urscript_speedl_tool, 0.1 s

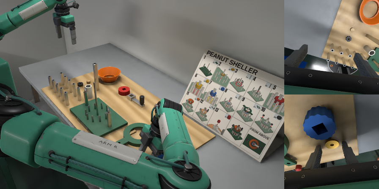R 12 699 648, -39 90 -21, 48 0 -88, 48. L -370 485 1255, 0 100 0, 75 0 -66, 110. Camera 723, 1 54 84, 100 -1 0

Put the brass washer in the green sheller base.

speedl(in_tool([0.004, 0.014, -0.002, 0.00, 0.00, 0.00]), a=5) # right
rq_move(154) # right
speedl(in_tool([0.000, 0.000, 0.000, 0.00, 0.00, 0.00]), a=5) # left
rq_move(0) # left
